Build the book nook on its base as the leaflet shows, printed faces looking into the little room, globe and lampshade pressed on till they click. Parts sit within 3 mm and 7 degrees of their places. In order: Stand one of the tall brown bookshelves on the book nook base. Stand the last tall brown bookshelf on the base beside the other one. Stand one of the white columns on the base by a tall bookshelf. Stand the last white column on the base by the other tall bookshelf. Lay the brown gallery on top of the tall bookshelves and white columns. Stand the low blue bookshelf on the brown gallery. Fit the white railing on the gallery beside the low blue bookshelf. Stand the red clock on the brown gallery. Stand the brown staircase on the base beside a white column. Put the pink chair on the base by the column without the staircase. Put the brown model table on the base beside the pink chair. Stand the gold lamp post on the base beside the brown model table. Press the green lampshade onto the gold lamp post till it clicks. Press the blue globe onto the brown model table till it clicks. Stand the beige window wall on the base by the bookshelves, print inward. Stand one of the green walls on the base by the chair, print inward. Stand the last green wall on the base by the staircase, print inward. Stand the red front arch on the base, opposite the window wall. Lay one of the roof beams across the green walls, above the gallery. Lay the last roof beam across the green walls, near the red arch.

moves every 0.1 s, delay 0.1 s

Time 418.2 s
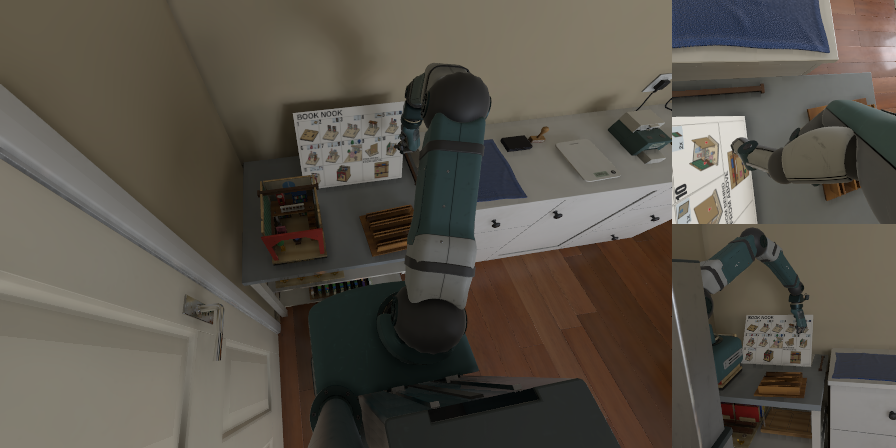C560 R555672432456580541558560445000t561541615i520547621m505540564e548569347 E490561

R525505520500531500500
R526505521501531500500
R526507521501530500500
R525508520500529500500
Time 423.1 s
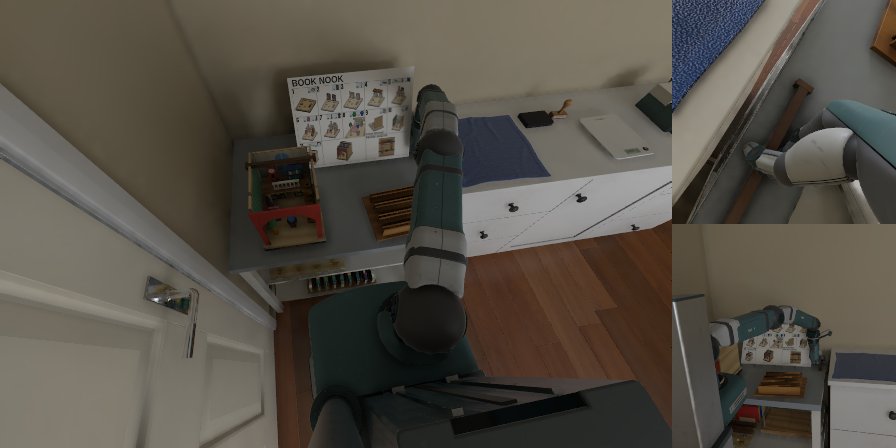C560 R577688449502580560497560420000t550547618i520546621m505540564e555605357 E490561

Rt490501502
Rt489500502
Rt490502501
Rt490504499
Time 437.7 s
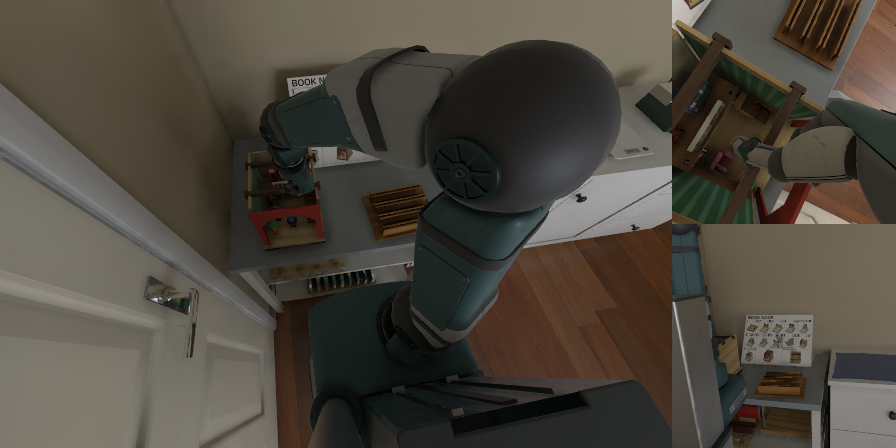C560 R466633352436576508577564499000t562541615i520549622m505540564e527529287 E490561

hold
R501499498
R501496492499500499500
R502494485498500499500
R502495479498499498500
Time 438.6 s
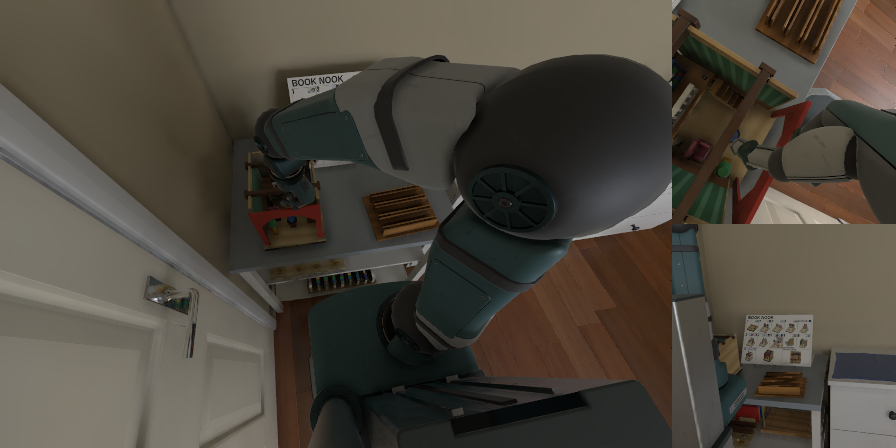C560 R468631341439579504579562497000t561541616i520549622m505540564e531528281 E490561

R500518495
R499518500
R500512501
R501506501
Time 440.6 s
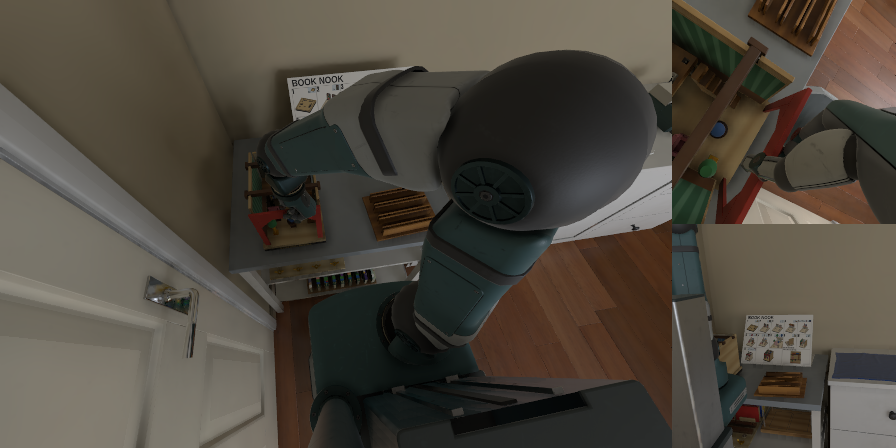C560 R468639337440580502580560497000t544539622i520549622m505540564e528528283 E490561

R500500502
hold
R500500501
hold
R500500501
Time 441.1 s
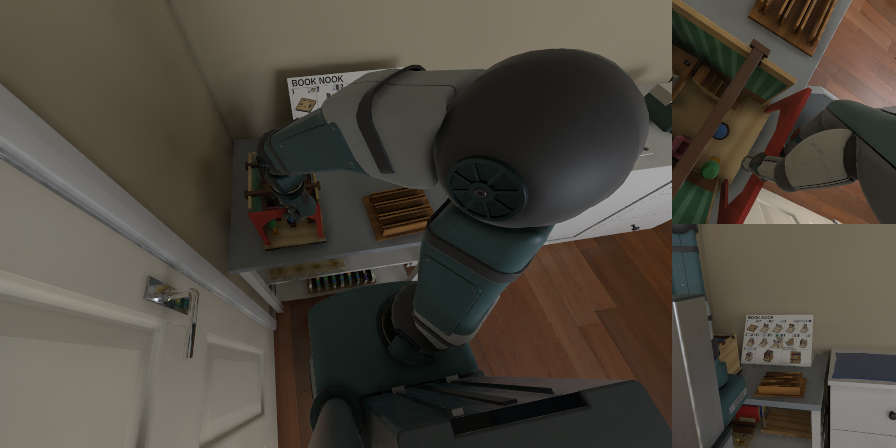C560 R468639338440580503580560496000t544539622i520549622m505540564e528528284 E490561

R500500502
hold
R500500501
hold
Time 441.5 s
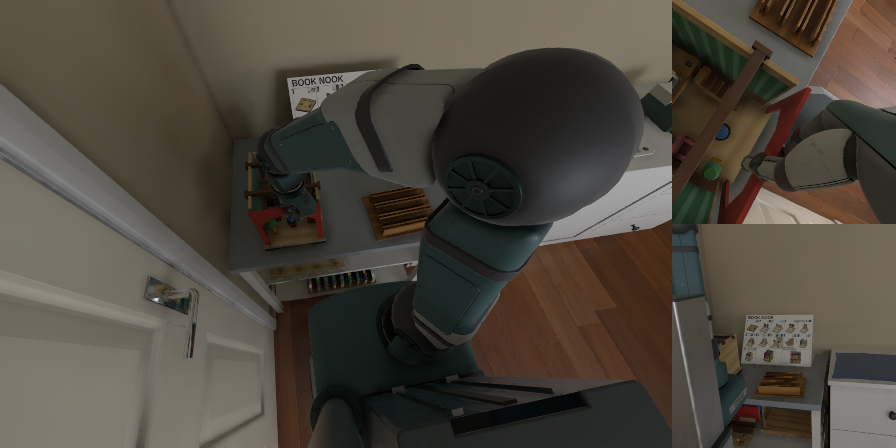C560 R468639339440580503580560496000t544539622i520549622m505540564e528528284 E490561

R500499500500501500500
hold
R500500500
hold
Rt505500498
hold
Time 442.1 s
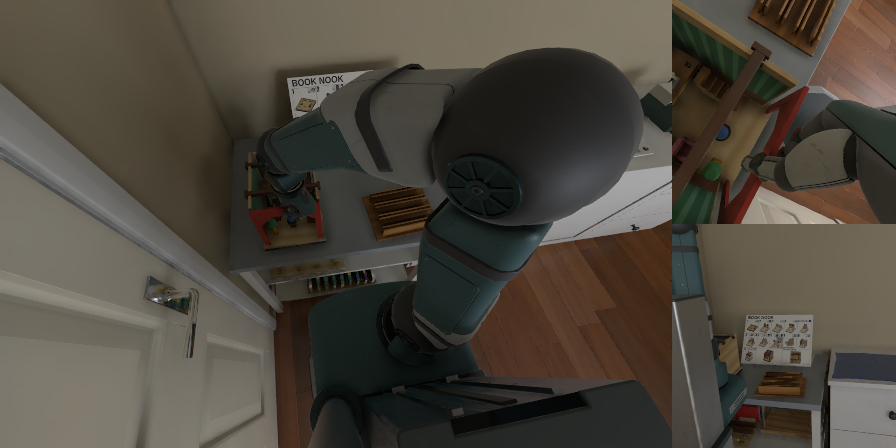C560 R468639339440580503580560496000t544539622i520549622m505540564e527528284 E490561

Rt505500498
Rt504500499
Rt504500499
Rt504500499
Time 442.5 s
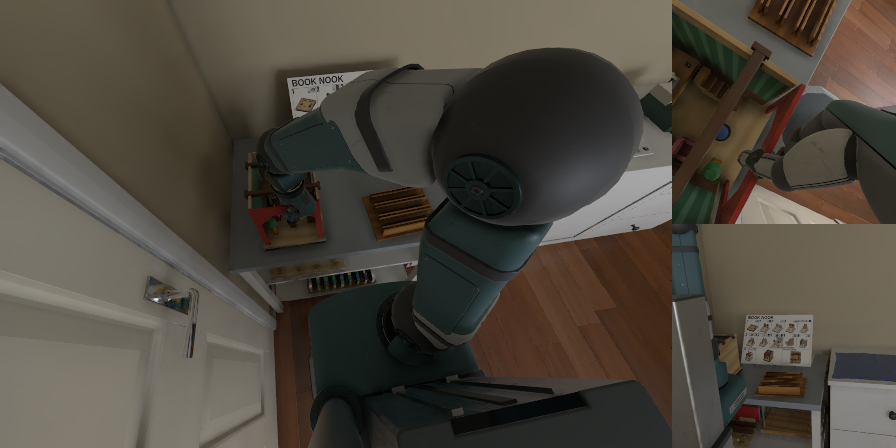C560 R468639339440580503580560496000t550539620i520549622m505540564e527528284 E490561

Rt504501499
Rt504501498
Rt504501498
Rt504500498
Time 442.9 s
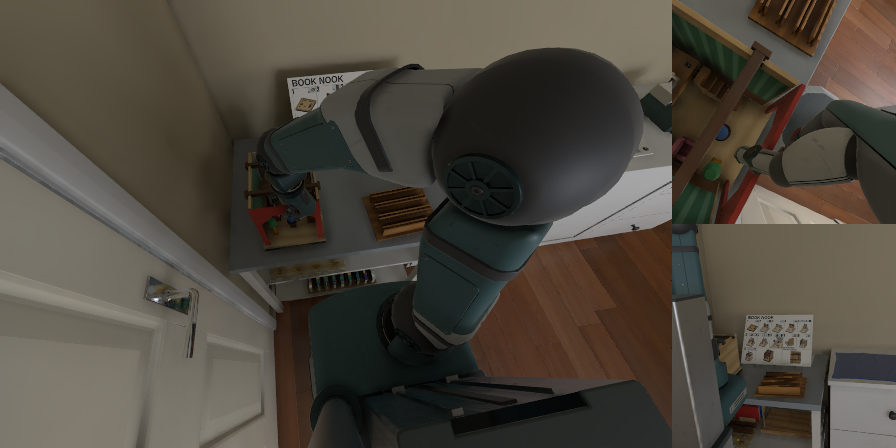C560 R468639339440580503580560496000t555539619i520549622m505540564e527528284 E490561

Rt504500498
Rt504500499
Rt490499504
Rt485499505
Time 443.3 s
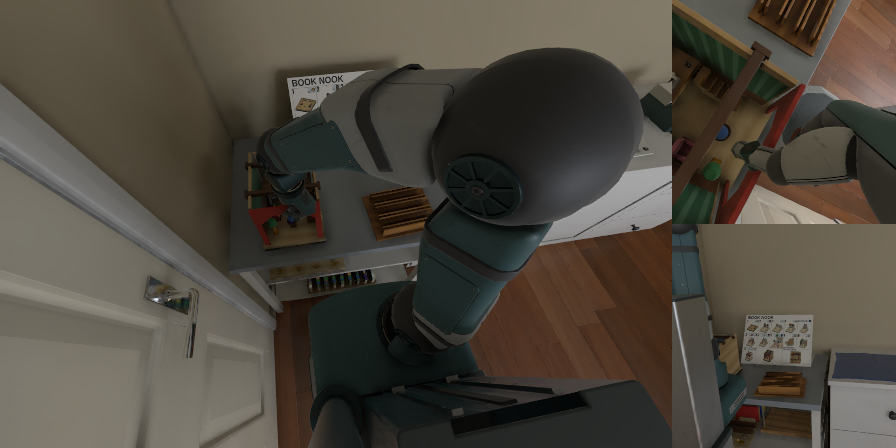C560 R468639339440580503580560496000t560540617i520549622m505540564e527528284 E490561

hold
hold
hold
hold
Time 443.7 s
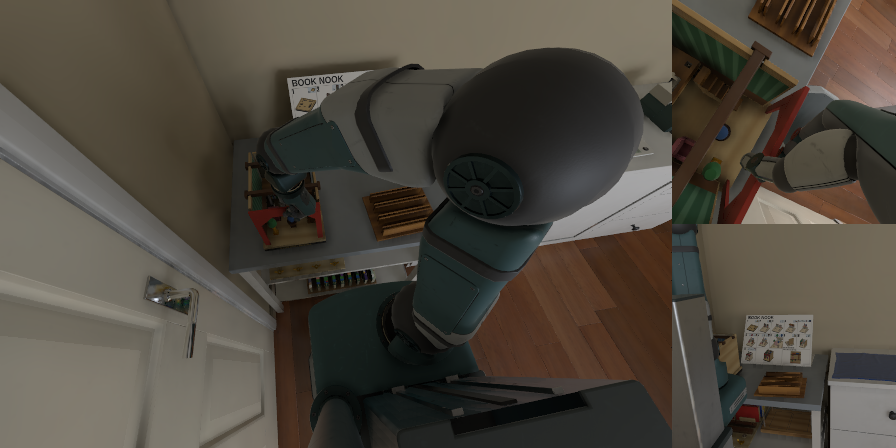C560 R468639339440580503580560496000t545539621i520549622m505540564e527528284 E490561

hold
hold
hold
hold
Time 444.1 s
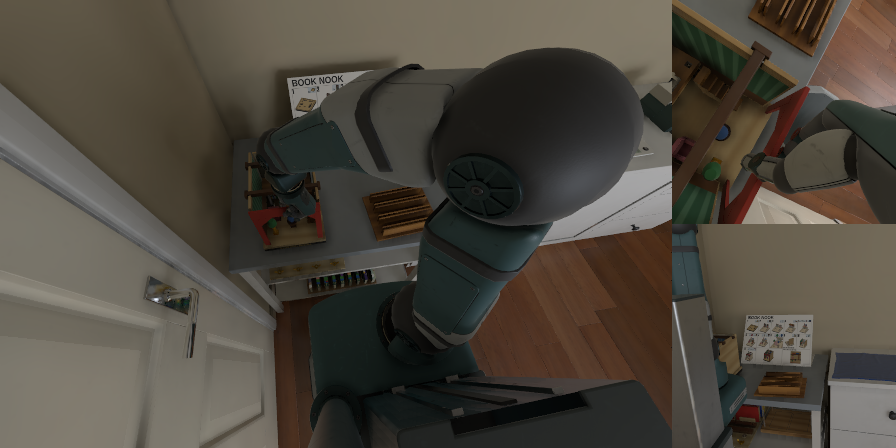C560 R468639339440580503580560496000t545539621i520549622m505540564e527528284 E490561

hold
hold
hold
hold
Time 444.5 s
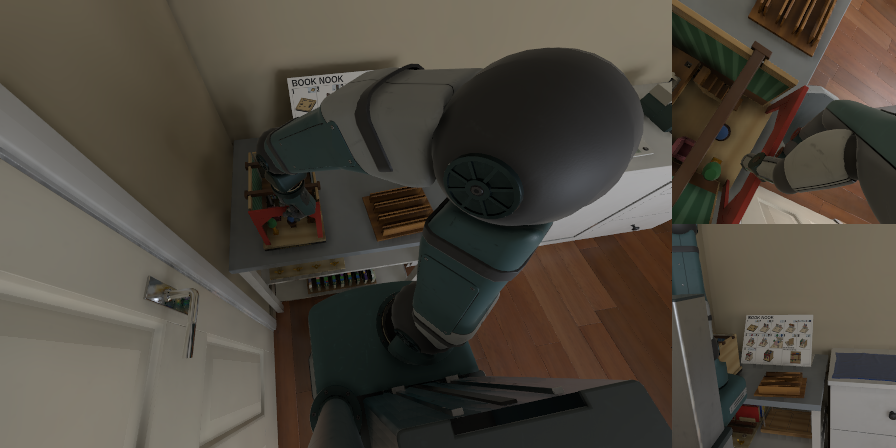C560 R468639339440580503580560496000t545539621i520549622m505540564e527528284 E490561

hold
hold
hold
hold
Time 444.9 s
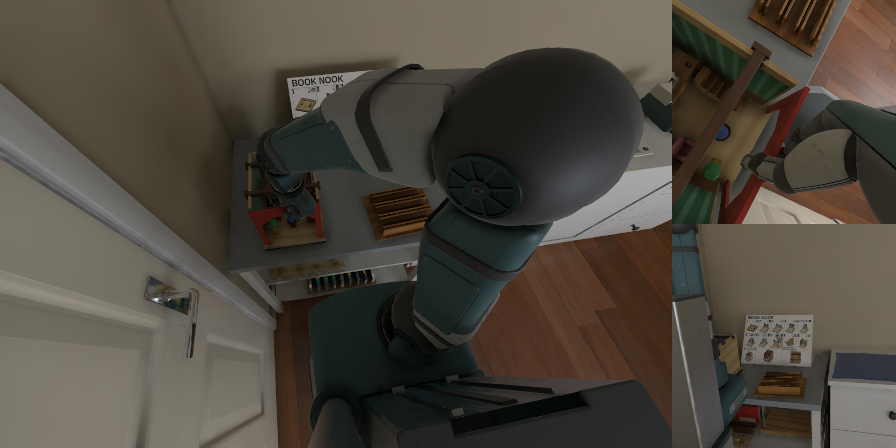C560 R468639339440580503580560496000t545539621i520549622m505540564e527528284 E490561

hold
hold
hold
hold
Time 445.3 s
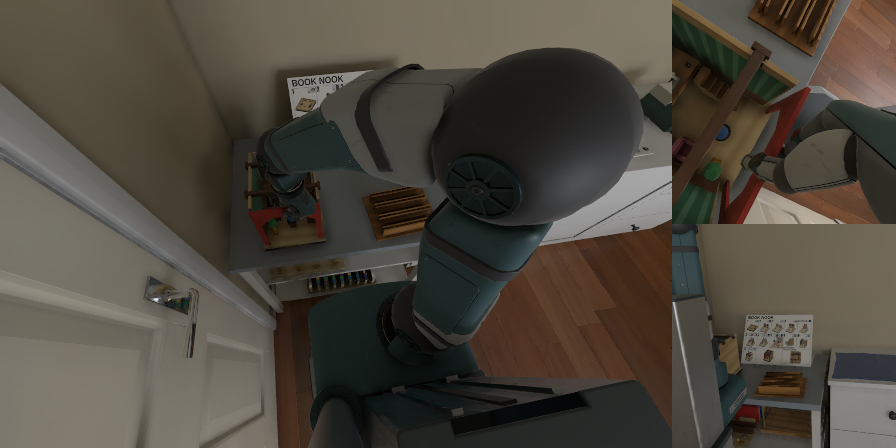C560 R468639339440580503580560496000t545539621i520549622m505540564e527528284 E490561

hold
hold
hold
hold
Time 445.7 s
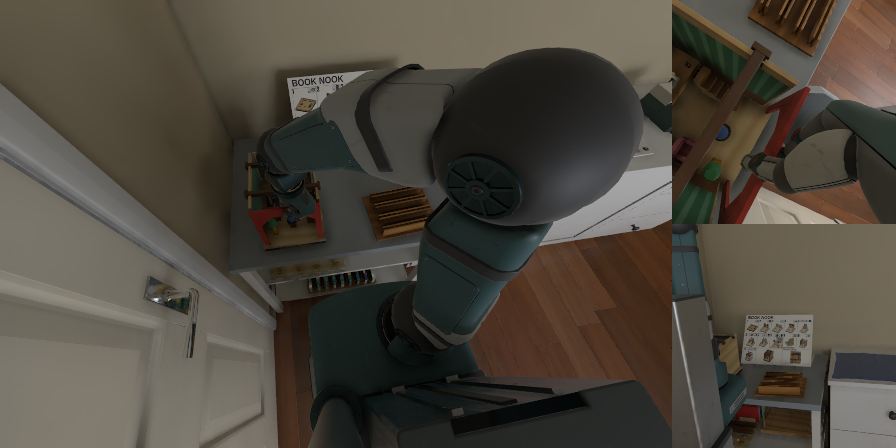C560 R468639339440580503580560496000t545539621i520549622m505540564e527528284 E490561

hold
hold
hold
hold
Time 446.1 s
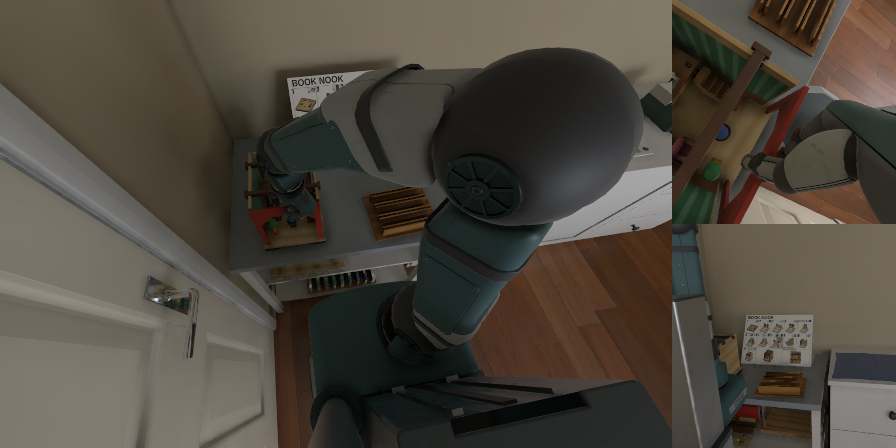C560 R468639339440580503580560496000t545539621i520549622m505540564e527528284 E490561

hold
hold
R500500501
hold
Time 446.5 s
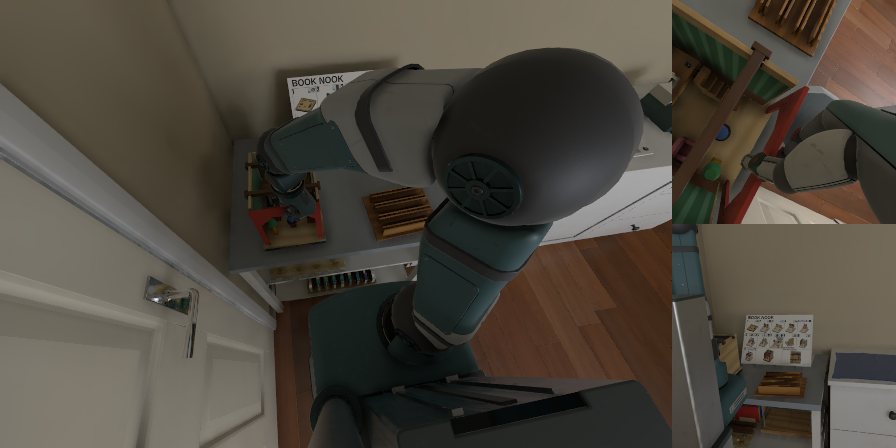C560 R468639339440580503580560496000t545539621i520549622m505540564e527528284 E490561

hold
hold
R500500501
hold
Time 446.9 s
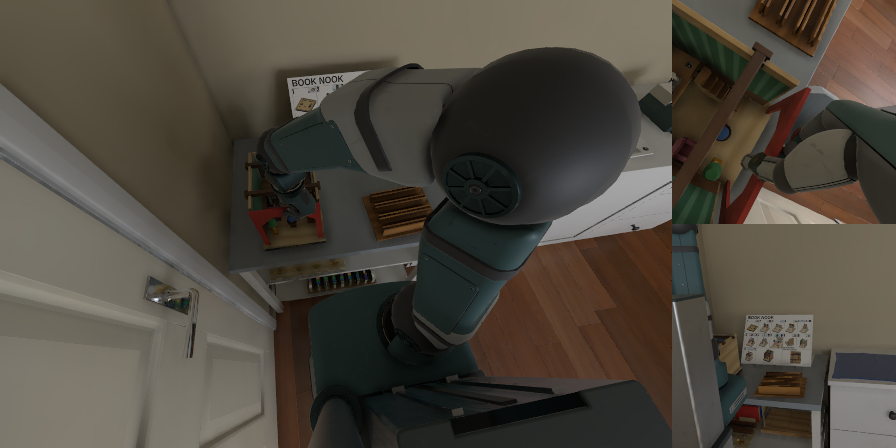C560 R468639339440580503580560496000t545539621i520549622m505540564e527528284 E490561

hold
hold
hold
hold
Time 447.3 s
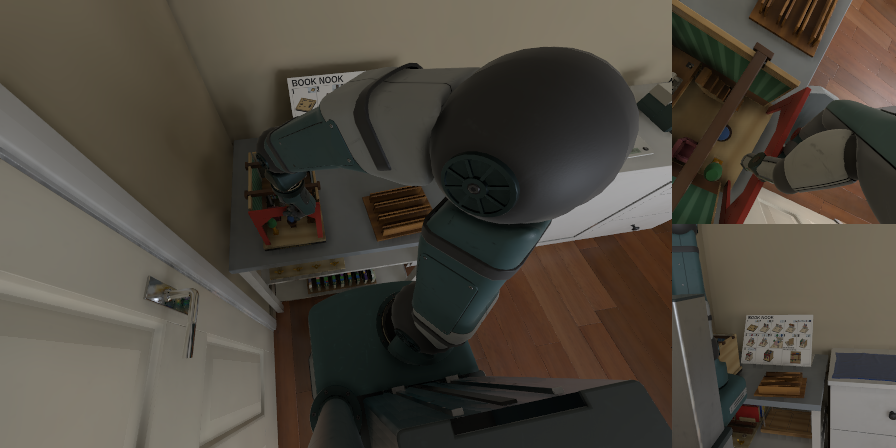C560 R468639339440580503580560496000t545539621i520549622m505540564e527528284 E490561

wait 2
R500500501
hold
R500499500
R500499499
R500499499
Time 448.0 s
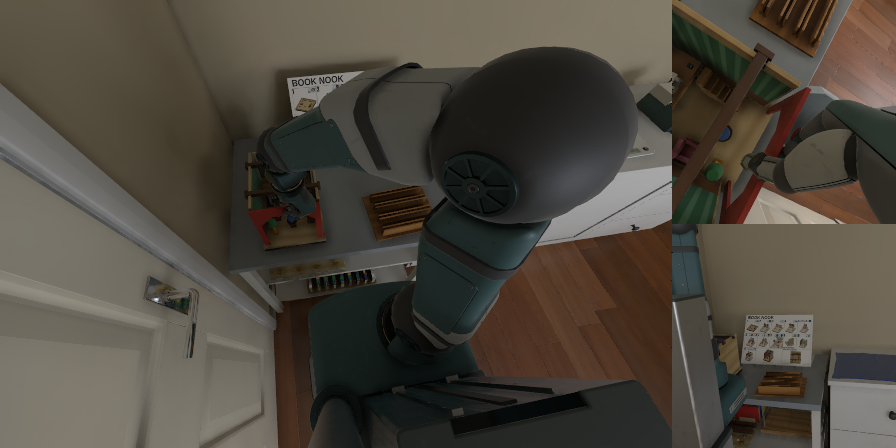C560 R468639339440580503580560496000t545539621i520549622m505540564e527528284 E490561

R500499499
R500498499
R501496499
R500494499
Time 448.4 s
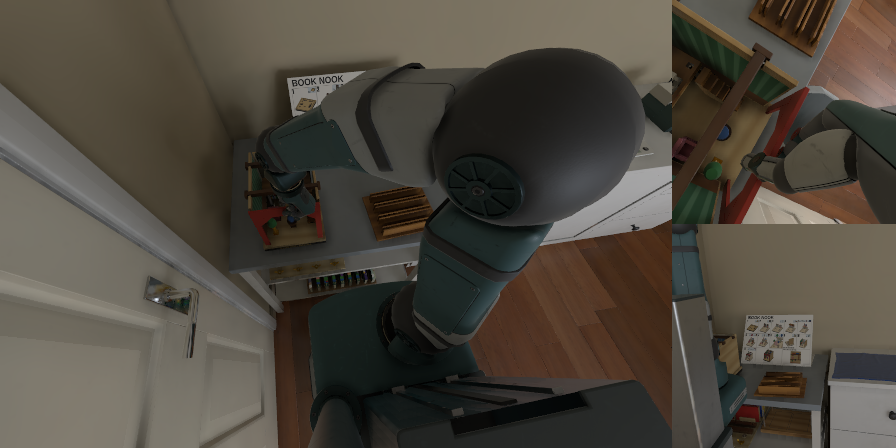C560 R468638339440580503580560496000t545539621i520549622m505540564e528528284 E490561

R500493499
R500491500
R500489500
R500489500
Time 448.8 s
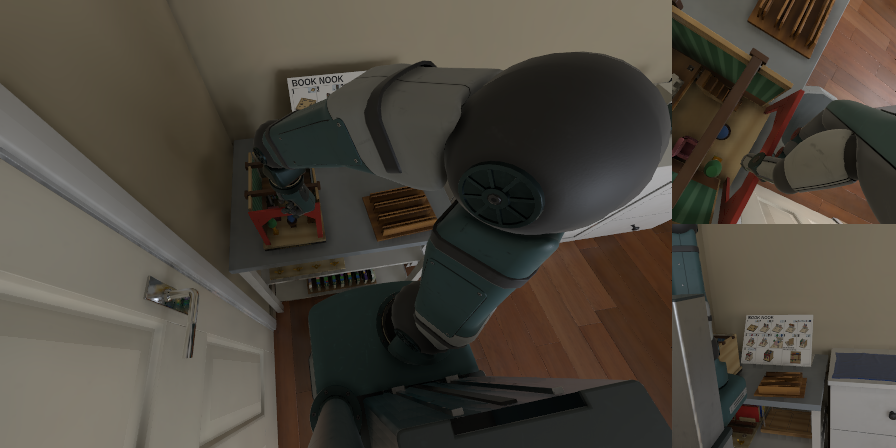C560 R468634339440580503580560496000t545539621i520549622m505540564e529528282 E490561

R500491500
R500495500
hold
hold
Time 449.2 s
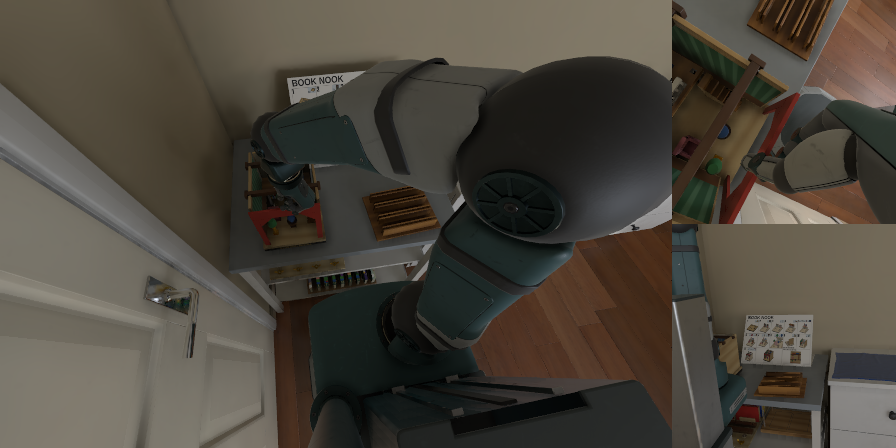C560 R468631339440580503580560496000t545539621i520549622m505540564e531528281 E490561

R501490500
R504480502
R515475505500499500500
R526474509
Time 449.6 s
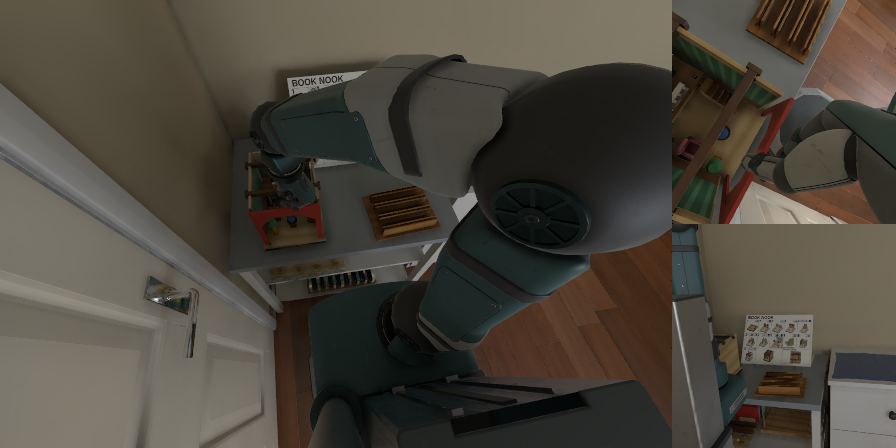C560 R469626339440580503580560496000t545539621i520549622m505540564e533527279 E490561

R534478512
R539483514
R541487515500501500500
R542488514
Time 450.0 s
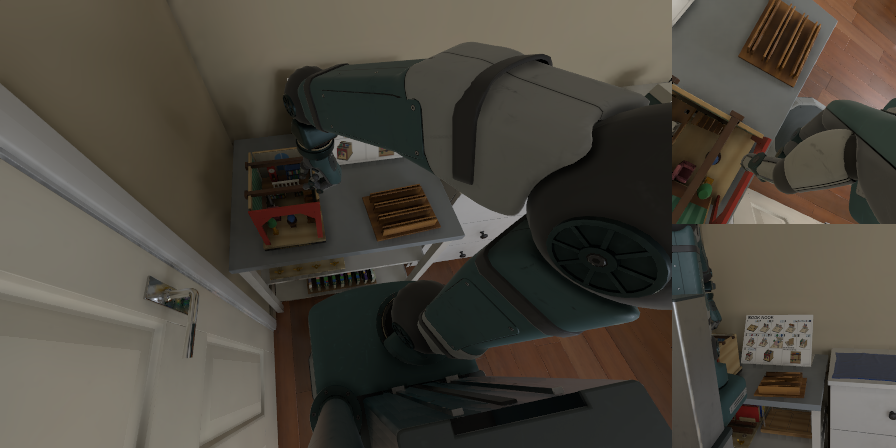C560 R485616345440580503580560496000t545539621i520549622m505540564e539527272 E490561

R542488514500502500500
R540489514
R534491513500501500500
R527494510500502500500
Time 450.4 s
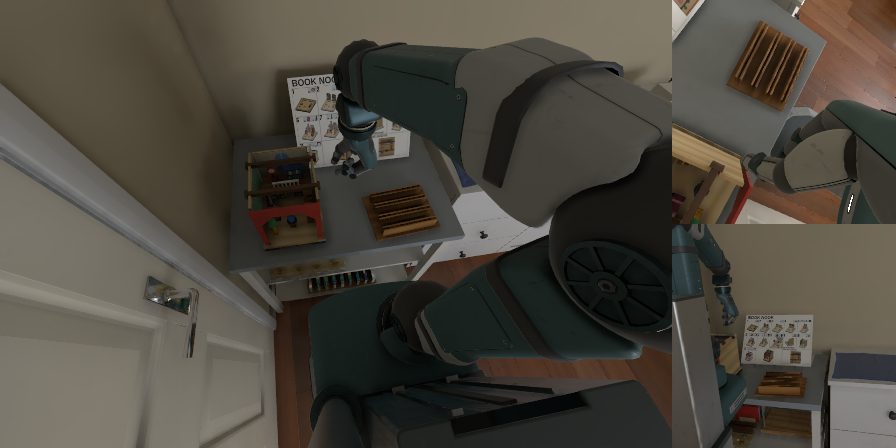C560 R502611351440580504580560495000t545539621i520549622m505540564e540527267 E490561

R515497505
hold
hold
hold
hold
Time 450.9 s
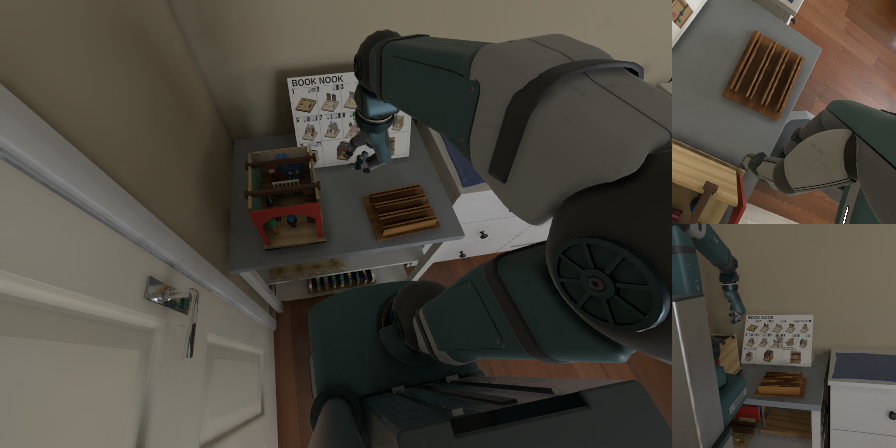C560 R508610353440580505580560494000t545539621i520549622m505540564e540528266 E490561

Rt505500499
hold
hold
Rt504500499
Rt504501499
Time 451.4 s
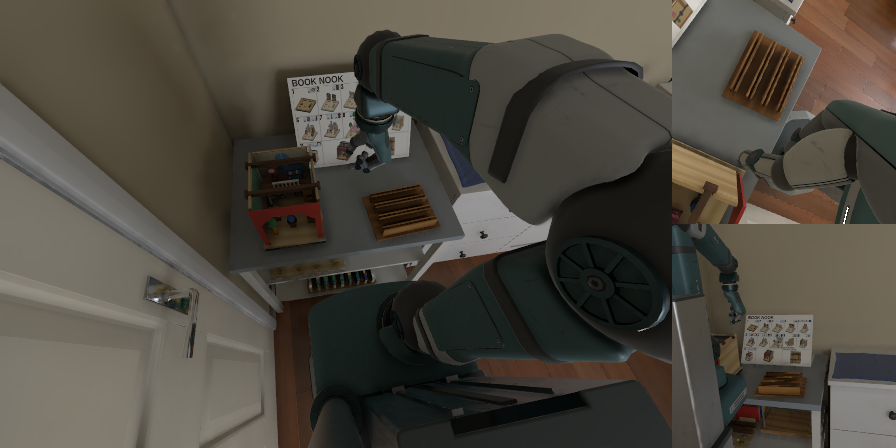C560 R508610353440580505580560494000t550539620i520549622m505540564e540528266 E490561

Rt504501499
Rt504501498
Rt504500498
Rt504500498
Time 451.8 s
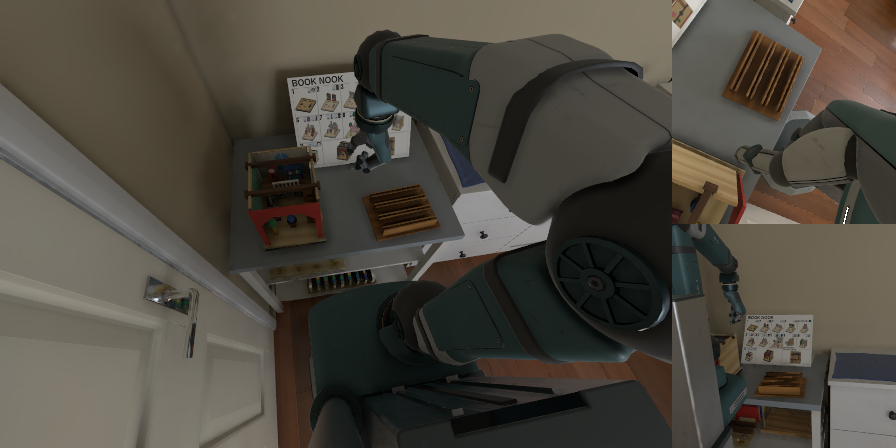C560 R508610353440580505580560494000t555540619i520549622m505540564e540528266 E490561

Rt504500498
Rt504500499
Rt504500499
Rt504501498
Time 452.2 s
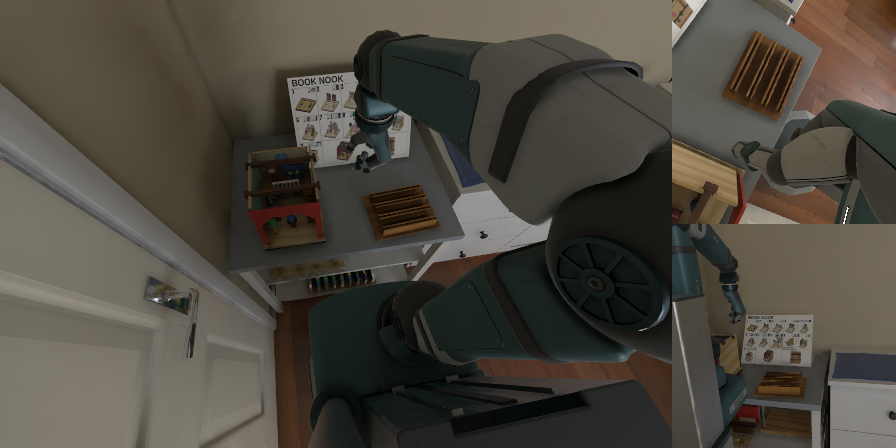C560 R508610353440580505580560494000t560540617i520549622m505540564e540528266 E490561

Rt504501498
Rt504501498
hold
hold
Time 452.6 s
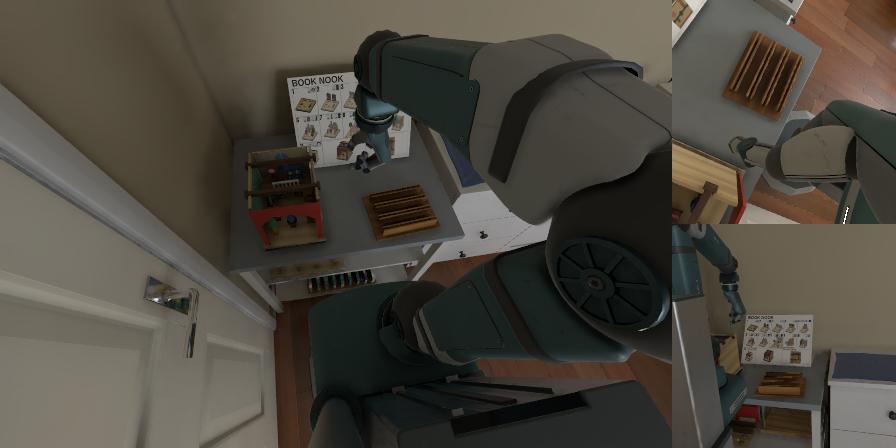C560 R508610353440580505580560494000t564540615i520549622m505540564e540528266 E490561

hold
hold
hold
hold
